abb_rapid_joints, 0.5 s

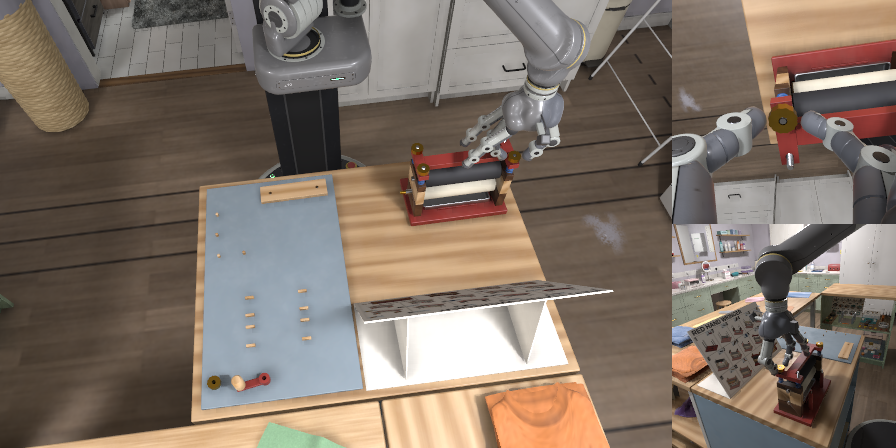R joints -50 33 -5 85 -17 72 125, 484 439 203, 0 0 -100, -19 -98 0, 31, tips 0 -28 176, 30 104 171, 0 26 178, -30 104 171. Torso joints 806. Base. Camera 1158 -5 1055, -54 4 -84, 13 99 -4
MoveAbsJ [-49.6,33.3,-5.0,85.4,-17.0,72.0,124.8], vmax, fine, tool0;
g_MoveTo 31.3;
Set_thumb [0.0,-28.4,175.5];
Set_index [30.3,104.1,171.3];
Set_middle [0.0,26.2,177.8];
Set_ring [-30.3,103.9,171.4];
Set_torso [805.7];
Set_base [0.0,0.0,0.0];

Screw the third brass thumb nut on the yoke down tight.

MoveAbsJ [-41.3,33.4,6.7,85.4,-24.2,71.9,72.4], vmax, fine, tool0;
g_MoveTo 33.3;
Set_thumb [0.0,-29.4,175.5];
Set_index [30.3,124.4,157.6];
Set_middle [0.0,26.9,177.8];
Set_ring [-30.3,124.2,157.8];
